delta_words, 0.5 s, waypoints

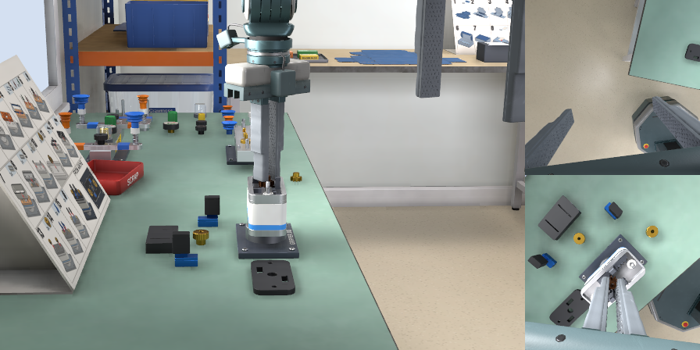R 10 324 1244, 0 100 0, 77 0 64, 12. L 200 132 804, 0 100 0, -40 0 92, 128. Base. Camera 439, 0 26 97, 100 -1 0

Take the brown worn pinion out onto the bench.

R left 1 up 31 away 2 close 4 L right 0 tipaway 0 B500500500
